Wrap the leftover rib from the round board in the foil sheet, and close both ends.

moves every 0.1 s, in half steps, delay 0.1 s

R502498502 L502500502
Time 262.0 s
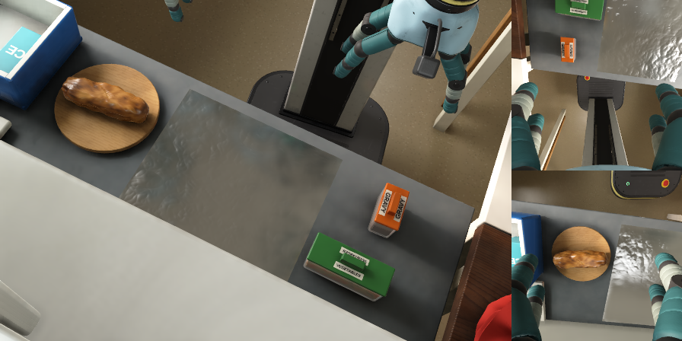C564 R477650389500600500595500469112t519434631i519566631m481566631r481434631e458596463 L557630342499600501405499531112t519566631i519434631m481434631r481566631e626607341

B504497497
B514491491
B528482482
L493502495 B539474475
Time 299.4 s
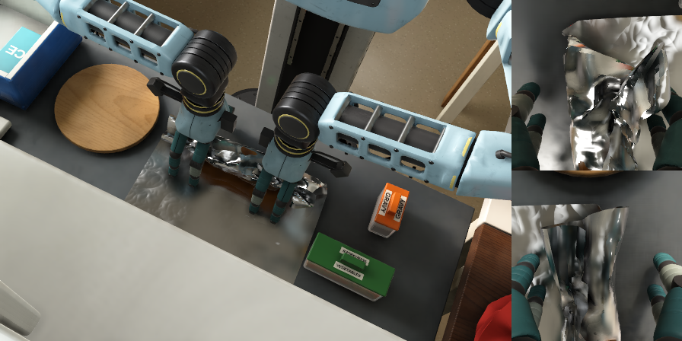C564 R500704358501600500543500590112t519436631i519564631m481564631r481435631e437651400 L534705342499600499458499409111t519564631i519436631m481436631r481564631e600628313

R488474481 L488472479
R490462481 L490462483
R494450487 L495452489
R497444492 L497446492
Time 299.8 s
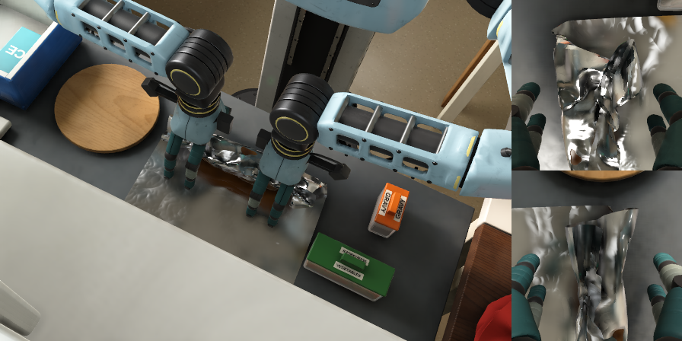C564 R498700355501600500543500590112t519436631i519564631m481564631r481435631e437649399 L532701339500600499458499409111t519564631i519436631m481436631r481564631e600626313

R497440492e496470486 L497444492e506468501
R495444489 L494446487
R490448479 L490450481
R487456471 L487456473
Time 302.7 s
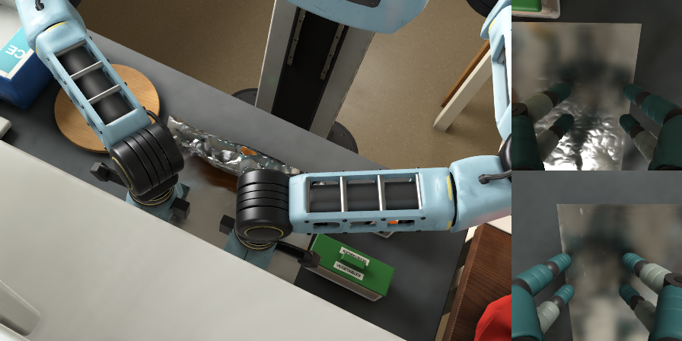C564 R484704323500600500540500592049t519467631i519533632m481532631r481467631e445645387 L520704307499600499461499408050t519533631i519467631m481467631r481533631e593628313

R500504502 L500506502
R500506502 L500510500
R500508502 L500514500
R500510504 L500514500
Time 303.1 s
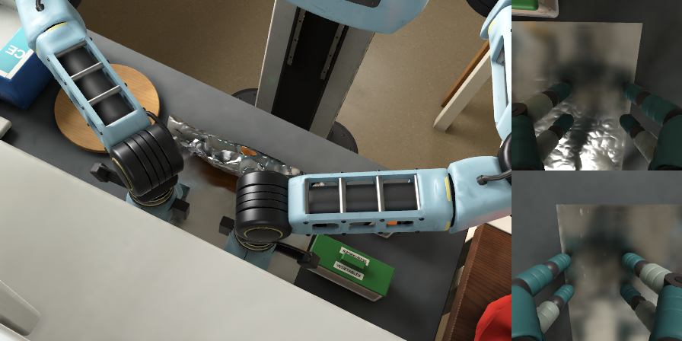C564 R484704323500600500540500592049t519467631i519533632m481533631r481467631e445646387 L520705307500600499461499408050t519533631i519467631m481467631r481533631e593628313

R500510504 L498514500
R500508504 L498510500
hold
hold
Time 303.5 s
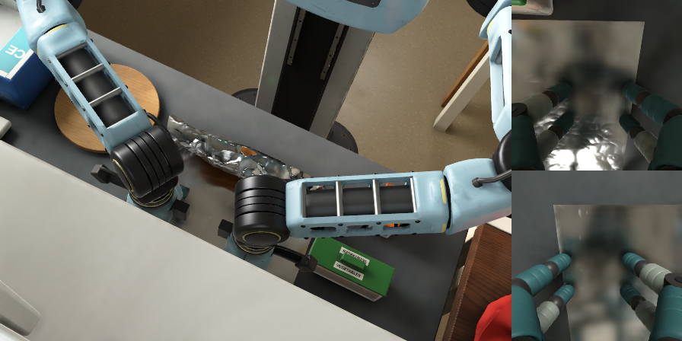C564 R484706323500600500540500592049t519467631i519532631m481533631r481467631e445646387 L519707307499600499461498408050t519533631i519467631m481467631r481533631e592630313

hold
Rt500505500i500495500m500495500r500505500 Lt500495500i500505500m500505500r500495500
hold
Rt500505500i500495500m500495500r500505500 Lt500495500r500495500
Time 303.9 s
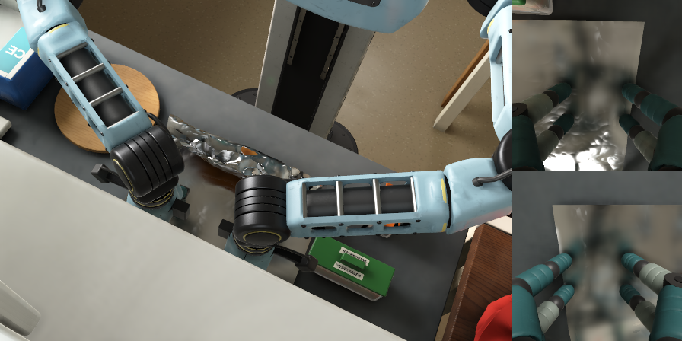C564 R484706323500600500540500592046t519469631i519531631m481531631r481468631e445646387 L519707307499600499461498408047t519531631i519468631m481468631r481532631e592630313

Rt500505500i500494500m500495500r500505500 Lt500495500i500505500m500505500r500495500
Rt500505500m500495500r500505500 Li500505500m500505500r500495500
Rt500505500i500494500m500495500r500505500 Lt500496500m500505500r500495500
Rt500505500i500494500m500495500r500505500 Lt500496500i500505500m500505500r500495500
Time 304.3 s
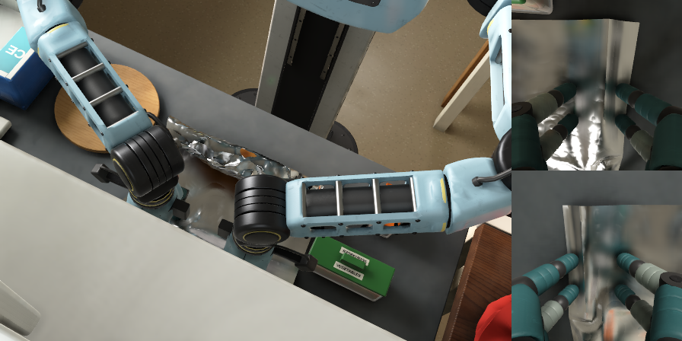C564 R484706323500600500540500592034t519476631i519526631m481526631r481474631e445646387 L519707307499600499461499408035t519525631i519473631m481474631r481527631e592630313

Rt500505500i500494500m500495500r500505500 Lt500496500m500505500r500495500
Rt500505500i500494500m500495500r500505500 Lt500496500i500505500m500505500r500495500
Rt500505500i500494500m500495500r500505500 Lt500496500i500504500m500505500r500495500
Rt500505500i500494500m500495500r500505500 Lt500496500i500504500m500505500r500495500
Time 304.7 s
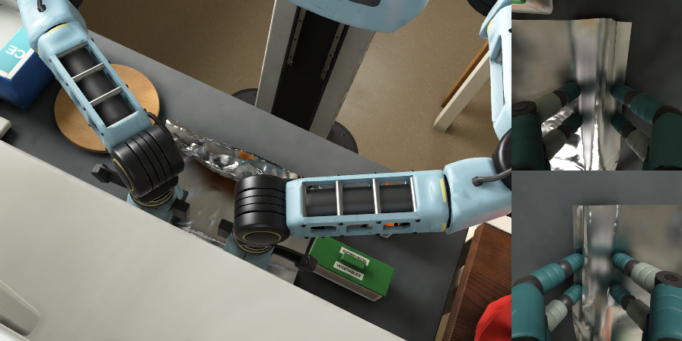C564 R484706323500600500540500592024t519481631i519522632m481521631r481478631e445646387 L519707307499600499461499408027t519520631i519477631m481478631r481523631e592630313

Rt500505500i500494500m500495500r500505500 Lt500496500i500504500m500505500r500495500
Rt500505500i500494500m500495500r500505500 L502504500t500496500i500504500m500505500r500495500
Rt500505500i500494500m500495500r500505500 Lt500496500i500504500m500505500r500495500
Rt500505500i500494500m500495500r500505500 Lt500496500i500504500m500505500r500495500
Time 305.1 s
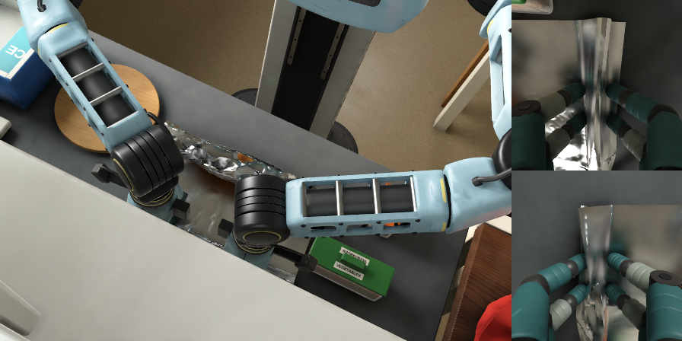C564 R484706323500600500540500592013t519488631i519517632m481516631r481484631e445646387 L519707307499600499461499408018t519515631i519482631m481482631r481518631e592630313

Rt500505500i500494500m500495500r500505500 Lt500496500i500504500m500505500r500495500
Rt500505500i500493500m500494500r500505500 Lt500496500i500504500m500505500r500495500
Rt500505500i500493499m500494500r500505500 Lt500496500i500498500m500499500r500496500
Rt500505500i500493499m500494500r500505500 Lt500496500r500496500
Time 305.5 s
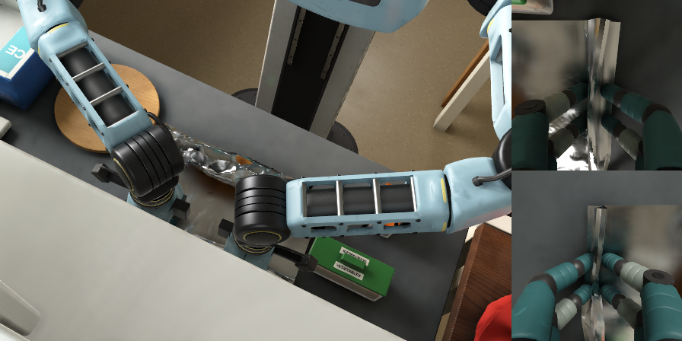C564 R484706323500600500540500592000t519494631i519511632m481510631r481490631e445646387 L519707307499600499461499408008t519510631i519486631m481487631r481511631e592630313

Rt500506500i500493500m500494500r500505500 Lt500496500r500496500
Rt500503499i500493499m500494499r500506500 Lt500496501r500496501
Rt500501499i500497499m500493500r500506500 Lt500496501r500496501
Rm500492499r500507499 Lt500496500r500496500
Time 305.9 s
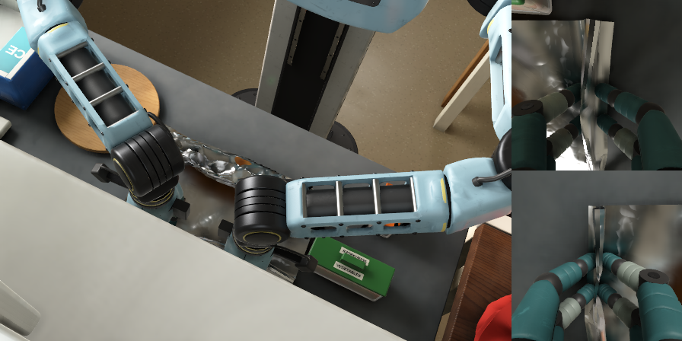C564 R484705323500600500540500592000t519495633i519510633m481508632r481492632e445646387 L519707307499600499461498408006t519505631i519483630m481485631r481507631e592630313

Rt500506498i500492497m500493497r500506497 Lt500496500r500495500
Rt500510496i500487495m500489494r500511494 Lr500495500
R500506500500500500500t500512495i500484493m500485492r500515492 Lt500500501r500497500
Lt500498499i500505499m500506499r500496498
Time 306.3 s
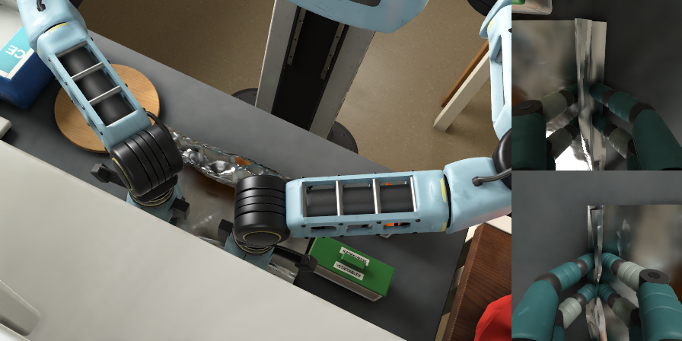C564 R484705323501600500540500592000t519495632i519510633m481508633r481492632e445646387 L519707307499600499461498408001t518500631i519483631m481484631r481502631e592630313

Lt500494497i500511497m500511496r500492495
Rt500515492i500478489m500480489r500520489 Lt500490494i500517493m500517493r500486491
R500502502t500521488i500470482m500472482r500528482 L502502502t500485490i500525488m500525487r500477485
Rt500522487i500468480m500469480r500530480 L502500502t500483489i500527486m500527486r500475483
hold
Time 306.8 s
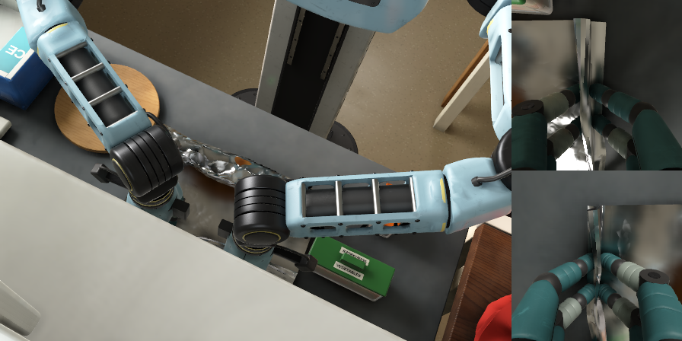C564 R484705323501600500540499592000t519495632i519510632m481507632r481493632e445646387 L519707307499600499461499408000t518500630i519485630m481487630r481501630e592630313

R500498502 L502496502
R500490504 L502486504
R503482506 L503476508
R505472509 L505466511
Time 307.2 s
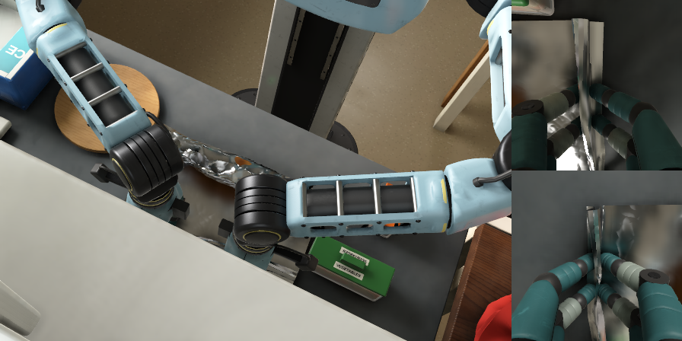C564 R484704323501600500540499592000t519495632i519510632m481507632r481493632e444646387 L519706307499600499461499408000t518500630i519485630m481487630r481501630e593629313

R505464511 L508462517e512476499
R508460515 L510458517
R508458519 L510456519
R509458523 L509456523
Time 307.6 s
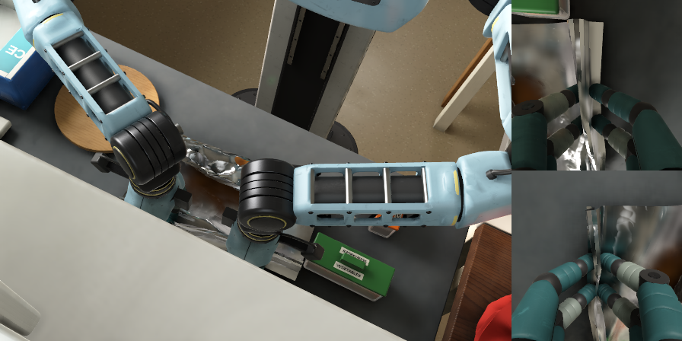C564 R485699325501600500540500592000t519495632i519510632m481507632r481493632e443644388 L521700309499600498461498408000t518500630i519485630m481487630r481501630e594626313

R509458527 L509456527
R511456529 L513454529
R514456533 L516456532
R516458536 L516460536
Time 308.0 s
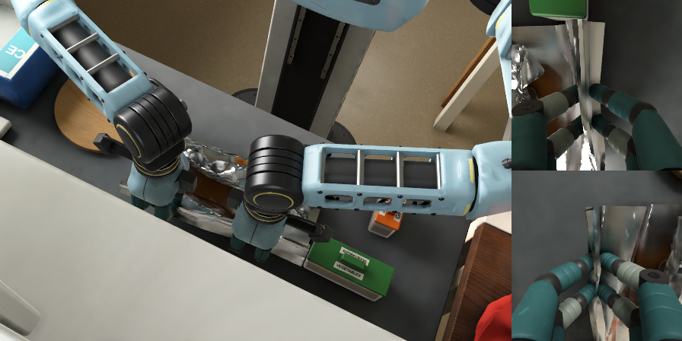C564 R487692329501600500540500592000t519495632i519510632m481507632r481493632e441641389 L522693313499600498461498408000t518500630i519485630m481487630r481501630e596623313

R517462540 L517464540
R519466544 L517468544
R520470548 L519470546
R522474550 L522476548
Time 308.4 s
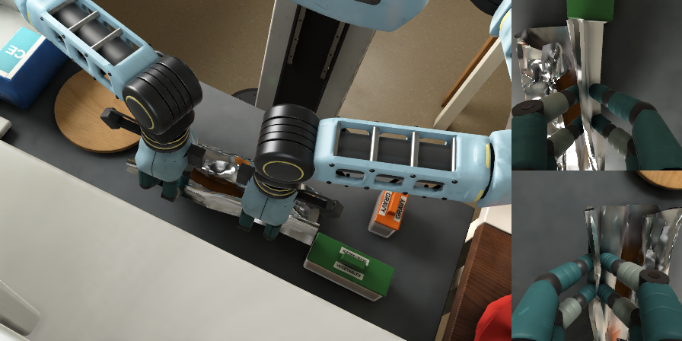C564 R489686335501600500540500592000t519495632i519510632m481507632r481493632e439640391 L525687320499600498461498408000t518500630i519485630m481487630r481501630e599620313

R522480550 L524482550
R524486552 L524486554
R524492554 L524490556
R526496555 L524494556e508490503
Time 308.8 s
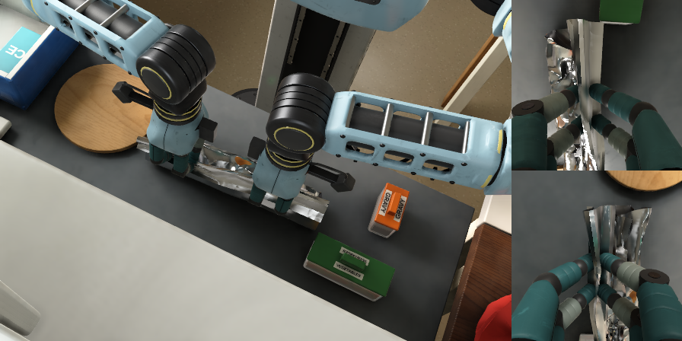C564 R493683343500600500540500592000t519495632i519510632m481507632r481493632e437639393 L528684328499600498461498408000t518500630i519485630m481487630r481501630e602618313

R526502553 L524500554
R524506552 L524504552
R522510550 L522508550
R522516548 L521516546
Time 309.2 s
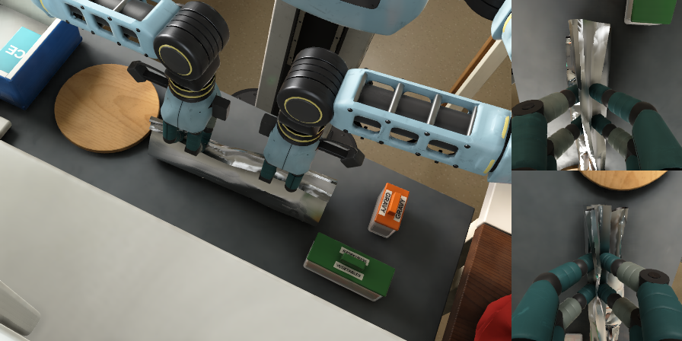C564 R497683351500600500540500592000t519495632i519510632m481507632r481493632e436641395 L532684336499600498461498408000t518500630i519485630m481487630r481501630e603617314

R521522546 L519524544
R517526540 L517530540
R514530535 L514534537
R511534527e497510512 L513534529
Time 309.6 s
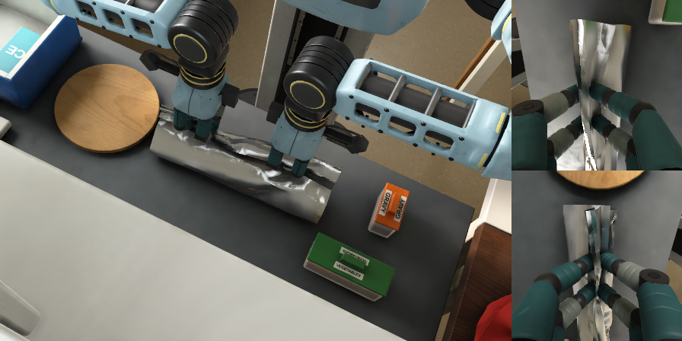C564 R500687358500600500540500592000t519495632i519510632m481507632r481493632e436643396 L535688343499600498461498408000t518500630i519485630m481487630r481501630e603618313

R508536521 L510536521
R508536515 L508536515
R505534511 L505534509
L505522506
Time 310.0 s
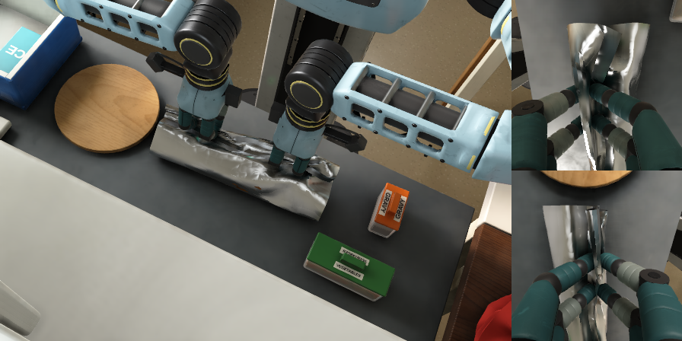C564 R501693361501600500540500592000t519495632i519510632m481507632r481493632e436645398 L536694346500600499461499408000t518500630i519485630m481487630r481501630e602621313

L502510504
hold
R500500502
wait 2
Rt500520488i500470482m500471482r500528482 Lt500485490i500526487m500525486r500477484
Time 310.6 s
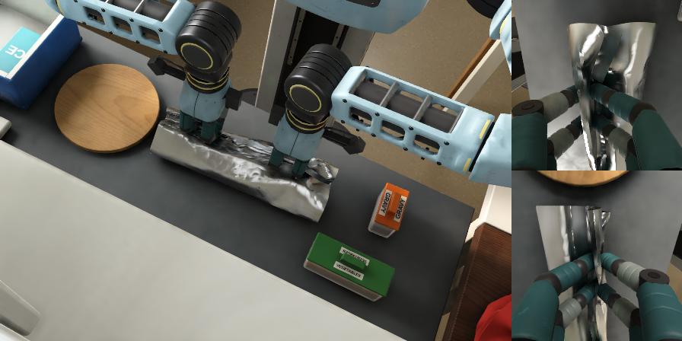C564 R501695362501600500540499592000t519495632i519510632m481507632r481493632e436647399 L536696347499600499461499408000t518500630i519485630m481487630r481501630e602622313

Rt500509493i500482490m500484490r500515490 Lt500496496i500516494m500515493r500490493
Rt500492498i500501497m500504497r500496497 Lt500513500i500502499m500500499r500509499
Rt500485499i500511499m500513499r500487499 Lt500520501i500494501m500492501r500519501
Rt500484500i500514500m500516500r500485500 Lt500520502i500491502m500490502r500520502
Rt500489501m500512501r500489501 Lt500512501m500492502r500514502
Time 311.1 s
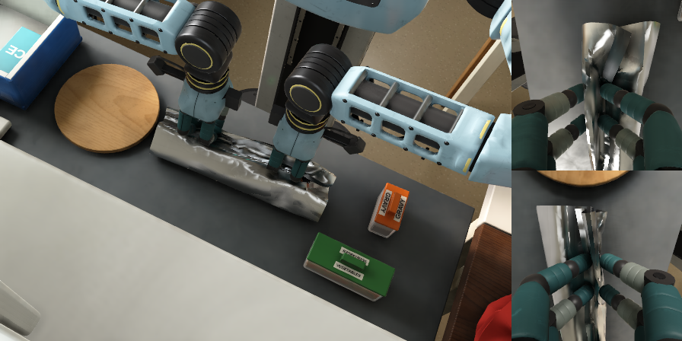C564 R501695362501600500540500592018t519482631i519516631m481516631r481483630e436647399 L536696347499600499461499408019t518518631i519483630m481482631r481516631e602622313

Rt500497500i500505500m500505500 Lt500504500r500506500
Ri500501500m500501500 Li500499500m500499500r500501500
R500496502 L500496502t500499500
R500488502 L500490502
R500480502 L502480502
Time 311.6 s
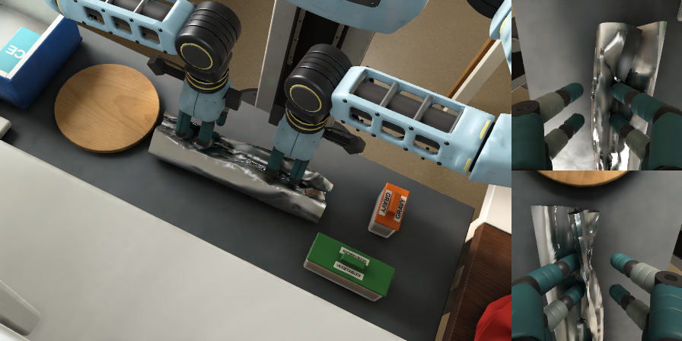C564 R501695362501600500540500592026t519479631i519521631m481521631r481479631e436647399 L536696347499600499461499408027t518522631i519479631m481479631r481521631e602622313

R500472502 L502474502
R500470504 L500470504
R500468502 L500468502
R500468502 L500468502
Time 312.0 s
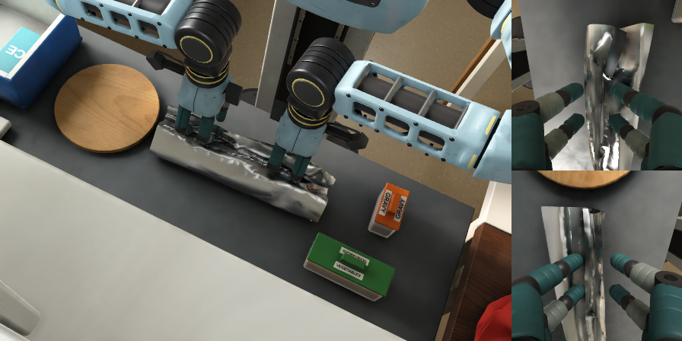C564 R501691362501600500540500592026t519479631i519521631m481521631r481479631e435645398 L536693347499600499461499408026t518521631i519479631m481479631r481521631e603621313

R500468500 L500468502
R502474502 L498474502
hold
L500492502
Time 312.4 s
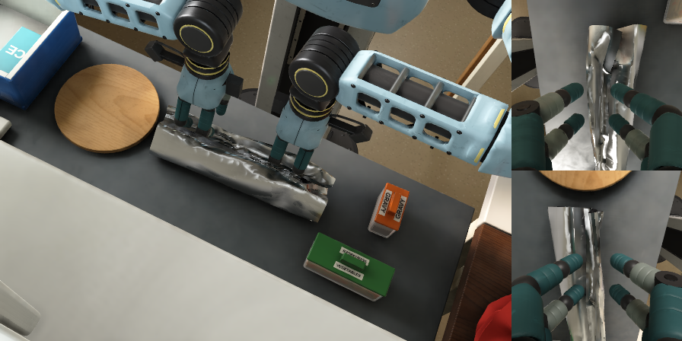C564 R501686362501600500540500592026t519479631i519521631m481521631r481479631e435643398 L536688347499600499461499408026t518521631i519479631m481479631r481521631e603619313

R500496502
hold
hold
R498496486t500496500i500504500m500504500r500496500 L493494491t500503500i500496500m500497500r500503500
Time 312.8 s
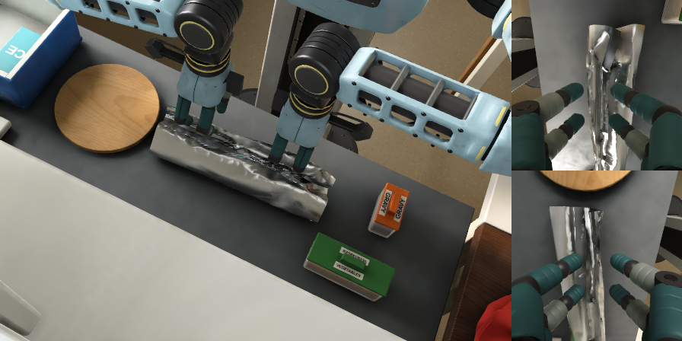C564 R501685362501600500540500592026t519479631i519521631m481521631r481479631e435643397 L536687347499600499461499408026t518521631i519479631m481479631r481521631e603618313

R497492472t500484500i500516500m500516500r500484500 L483490478t500515500i500484500m500485500r500515500
R493490458t500478500i500522500m500522500r500478500 L476488466t500522500i500477500m500478500r500523500
R491490453r500482500 L473492461
R486494451i500511500 L475496459
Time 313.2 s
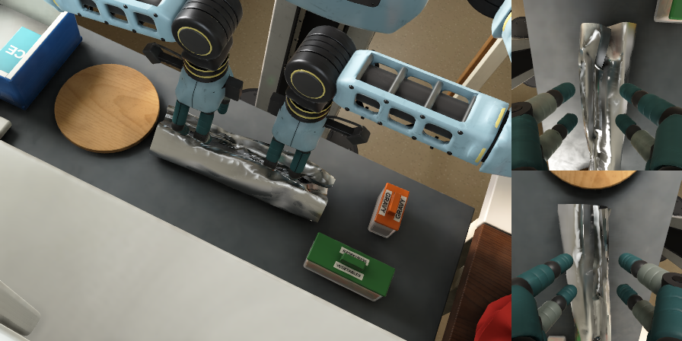C564 R500684358501600501540499592052t519465631i519533631m481533631r481467631e436642396 L534686344500600499461499408051t518534632i519467632m481467632r481533632e602618313

R484500451 L475498457
R483504454 L479504456
R483508460 L481508458
R487506473 L489508471m500499500
